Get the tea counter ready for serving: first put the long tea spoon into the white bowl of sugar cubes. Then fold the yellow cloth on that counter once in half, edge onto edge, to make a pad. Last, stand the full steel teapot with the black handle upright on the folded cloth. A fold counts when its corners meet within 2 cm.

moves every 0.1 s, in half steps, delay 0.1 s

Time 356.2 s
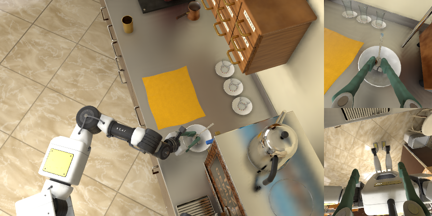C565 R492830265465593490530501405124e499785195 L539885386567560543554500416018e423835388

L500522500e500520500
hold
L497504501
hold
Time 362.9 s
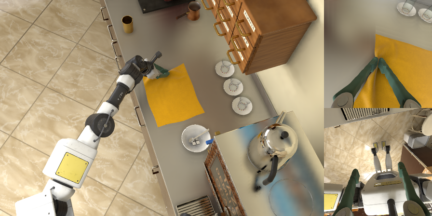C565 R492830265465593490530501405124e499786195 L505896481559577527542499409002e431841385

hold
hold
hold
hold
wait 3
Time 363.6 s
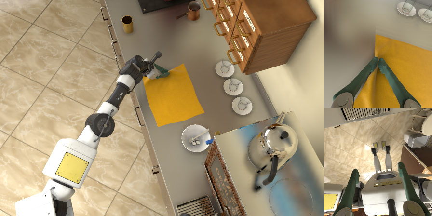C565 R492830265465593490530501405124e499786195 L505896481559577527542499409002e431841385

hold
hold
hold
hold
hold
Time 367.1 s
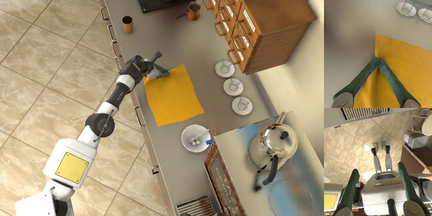C565 R492830265465593490530501405124e499786195 L505896481559577527542499409002e431841385

hold
hold
hold
L503498493
L505488483e479466504
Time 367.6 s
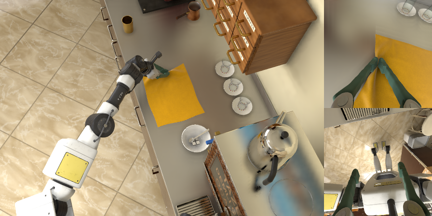C565 R492830265465593490530501405124e499786195 L505896481559577527542499409002e431841385

L508480475e469458511
L506476470e463464511
L510478465e461472512
L510482465
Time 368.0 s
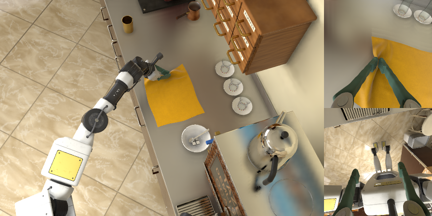C565 R492831265465593490530501405124e499786195 L507892476558577527542500409002e425833387

L511488463
L510492461
L512494460
L513494458500500500500
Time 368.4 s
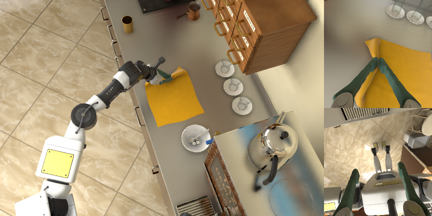C565 R492831265465593490530501405124e499786195 L509889468558577527543500410002e415830390

L514498456
L515500454
L515500454
L513500453
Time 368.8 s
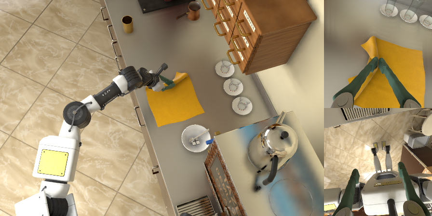C565 R492831265465593490530501405124e499786195 L512889459558577528543500410002e408829392

L515502452
L515502452
L515502454
L515502454
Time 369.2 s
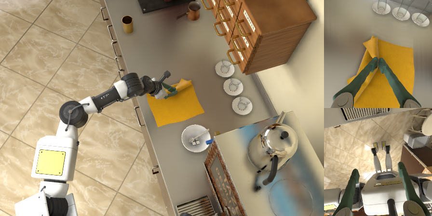C565 R492831265465593490530501405124e499786195 L516889448558577528543500410002e405830392

L515504454
L515506454
L515510454
L514514456e498496499
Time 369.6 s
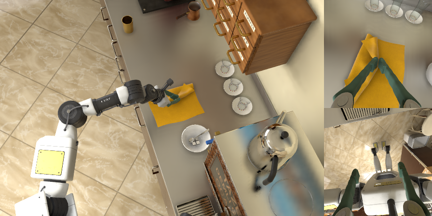C565 R492831265465593490530501405124e499786195 L519889438558577528543500410002e404830393

L511514461
L508510469
L505508483
hold
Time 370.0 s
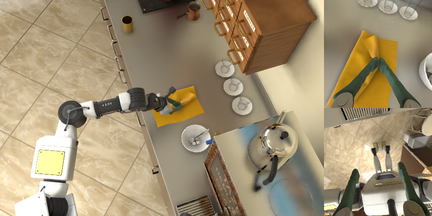C565 R492831265465593490530501405124e499786195 L521892429558577528543500410002e404830393

hold
hold
hold
hold
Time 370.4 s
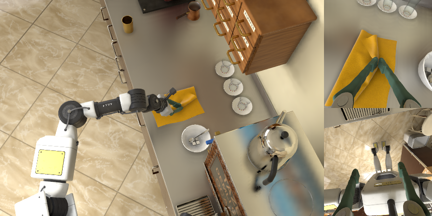C565 R492831265465593490530501405124e499786195 L521892429558577527543500410002e404830393

hold
hold
hold
hold
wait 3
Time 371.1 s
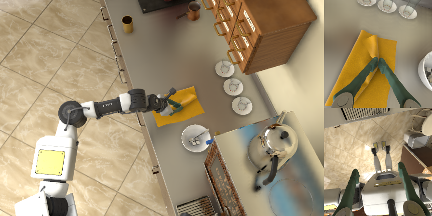C565 R492831265465593490530501405124e499786195 L521892429558577527543500410002e404830393

hold
hold
hold
hold
hold
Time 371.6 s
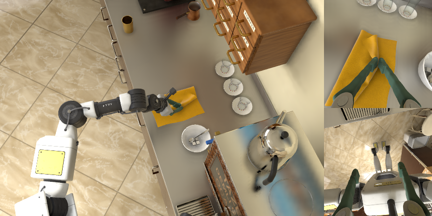C565 R492831265465593490530501405124e499786195 L521892429558577527543500410002e404830393

hold
hold
L500500500500500500538
hold
hold
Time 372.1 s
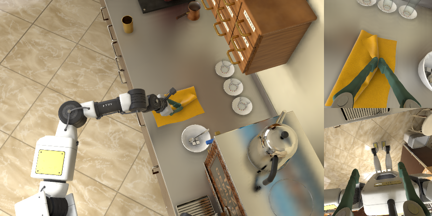C565 R492831265465593490530501405124e499786195 L521892429558577527543500410005e404830393

hold
hold
hold
hold
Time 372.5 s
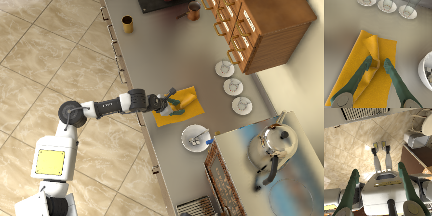C565 R492831265465593490530501405124e499786195 L521892429558577527543500410040e404830393

hold
hold
Le501514503
hold
Le503520503
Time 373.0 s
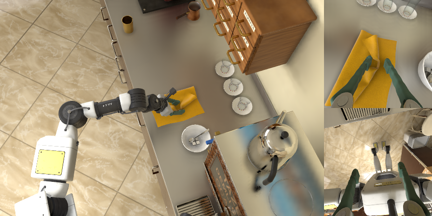C565 R492831265465593490530501405124e499786195 L521892429558577527543500410040e404831393

Le502524505
Re500500500 Le501526503
Le502522501
Le502522501
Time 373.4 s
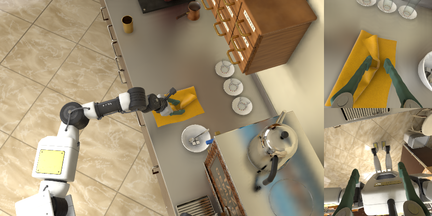C565 R492831265465593490530501405124e499786195 L521892429558577527543500410040e405836393

Le502520501
Le502520501
Le506522500
Le504522500
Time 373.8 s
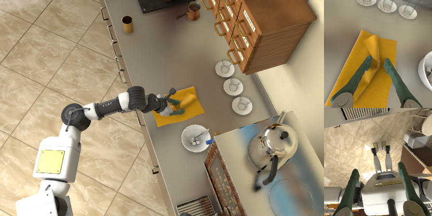C565 R492831265465593490530501405124e499786195 L521893429558577527543500410040e405841394

Le504520500
Le504518500
Le509520499
L502498501500500500484e507520499
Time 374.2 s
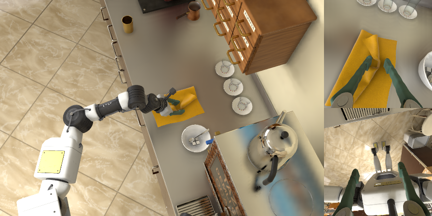C565 R492831265465593490530501405124e499786195 L521892429558577527543500410040e406845394

L500486500
L499462502
L507452516502492501500
L516462535503478503500
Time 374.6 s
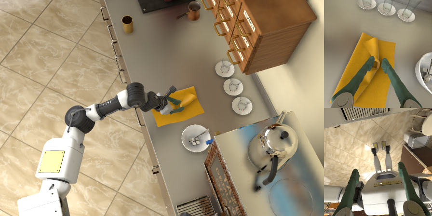C565 R492831265465593490530501405124e499786195 L521887430558577528543500410024e408846393

L522480546502468505500
L524496547501464507500
L520502541500464504500
L516504535499464502500
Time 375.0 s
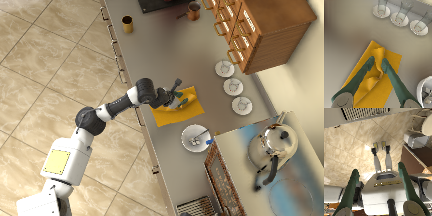C565 R492831266465593490530501405124e499786195 L526884439547579540563502422024e421841389

L512500533500462500500
L513496531499462497500
L510494528499462497500
L504494523497464497500
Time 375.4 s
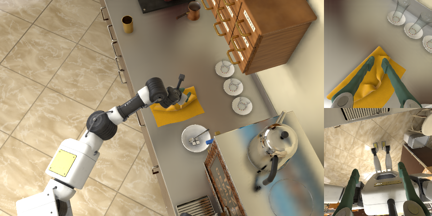C565 R492831265466593490530501405124e499786195 L529883446535579550582500442024e434838383

L498498516496464498500
L494502510494464500500
L493504501493466501500e565474442
L493504497493470501500e558472442
